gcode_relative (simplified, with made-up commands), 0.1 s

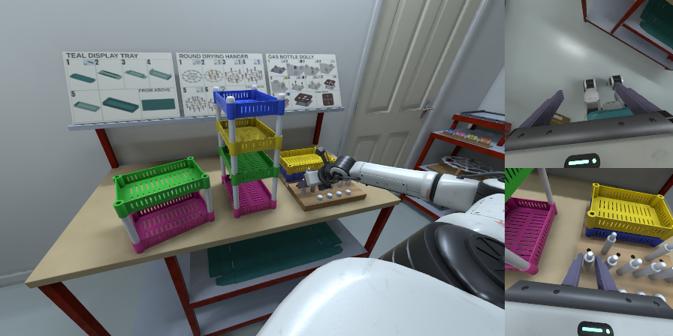R 370 -716 69, 58 -40 -71, -57 -82 0, 30. L 281 117 232, 0 0 -100, 0 -100 0, 128. Base. Head -51 30. Camera 127 -70 530, 55 -67 -50, -77 -63 0

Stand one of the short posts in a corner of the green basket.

T1 G91 G1 X0.3 Y-0.2 Z0.4 A-0.2 B-0.1 C-0.2 S0.0
